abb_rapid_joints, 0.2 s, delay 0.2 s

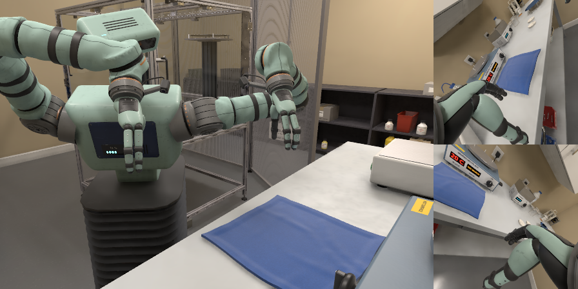R joints 151 34 -92 99 -113 88 -115, 488 102 990, 1 0 -100, 99 14 1, 75, tips 13 -5 104, 18 83 105, 3 83 105. L joints -43 84 99 132 128 -103 72, 373 409 988, 1 1 -100, -99 -15 -1, 75, tips 13 5 104, 18 -83 105, 3 -83 105. Torso joints 94. Camera 1035 221 1181, -96 6 -29, 6 100 0
T_ROB_R: MoveAbsJ [151.2,33.8,-92.4,99.0,-113.3,87.9,-115.3], vmax, fine, tool0;
T_ROB_R: g_MoveTo 75.0;
T_ROB_R: Set_thumb [12.8,-4.7,104.3];
T_ROB_R: Set_index [17.8,82.5,105.4];
T_ROB_R: Set_middle [3.4,83.2,105.3];
T_ROB_L: MoveAbsJ [-43.3,84.1,98.6,131.9,127.5,-102.6,71.7], vmax, fine, tool0;
T_ROB_L: g_MoveTo 75.0;
T_ROB_L: Set_thumb [12.9,4.7,104.3];
T_ROB_L: Set_index [17.7,-82.6,105.3];
T_ROB_L: Set_middle [3.5,-83.1,105.3];
Set_torso [93.5];

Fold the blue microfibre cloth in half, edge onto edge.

T_ROB_R: MoveAbsJ [144.3,25.0,-90.6,84.3,-113.7,75.8,-128.5], vmax, fine, tool0;
T_ROB_R: g_MoveTo 37.8;
T_ROB_R: Set_thumb [12.8,16.4,104.7];
T_ROB_R: Set_index [17.7,62.8,105.7];
T_ROB_R: Set_middle [3.4,63.9,105.3];
T_ROB_L: MoveAbsJ [-46.5,94.5,95.6,134.3,116.3,-105.6,98.6], vmax, fine, tool0;
T_ROB_L: g_MoveTo 37.4;
T_ROB_L: Set_thumb [12.9,-16.4,104.7];
T_ROB_L: Set_index [17.7,-62.8,105.6];
T_ROB_L: Set_middle [3.5,-63.8,105.3];
